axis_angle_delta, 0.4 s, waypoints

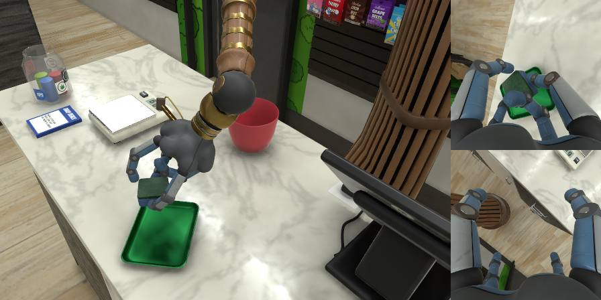R 599 -64 339, 1 33 -94, 68 -70 -23, 195, tips 0 -110 179, 109 0 179, 0 109 179, -109 0 179. L 734 706 94, 60 10 -79, 18 -98 1, 51, tips 0 15 180, 47 0 179, 0 -55 178, 26 0 113. Camera 538 1262 668, 6 -77 -64, -100 -7 0

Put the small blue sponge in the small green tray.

right position: 0.0 0.1 0.0; thumb: 0.0 0.0 0.0; index: 0.0 0.0 0.0; middle: 0.0 0.0 0.0; ring: 0.0 0.0 0.0
left position: -2.3 4.7 -5.1; rotation: 0.21 -0.48 -0.85 0.4; gripper: 3.6; thumb: 0.0 -0.9 -0.5; index: 0.0 0.0 0.0; middle: 0.0 1.3 -0.3; ring: 0.0 0.0 0.1
